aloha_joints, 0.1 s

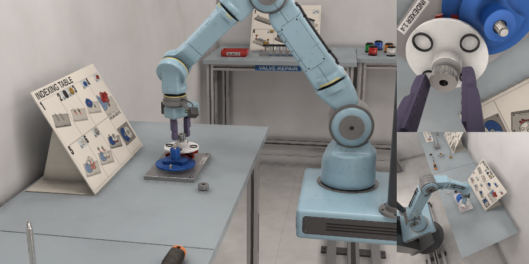R joints -3 28 0 107 -14 53 20, 539 29 891, 0 1 -100, 51 86 1, 38. Torso joints 431. Base. Camera 82 1655 1387, 23 -93 -28, -97 -23 -2
[-0.054, 0.483, 0.005, 1.868, -0.237, 0.918, 0.345, 0.52, 0.431, 0.000, 0.000, 0.000]

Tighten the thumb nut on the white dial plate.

[0.031, 0.471, 0.129, 1.896, -0.319, 0.909, -0.060, 0.52, 0.431, 0.000, 0.000, 0.000]
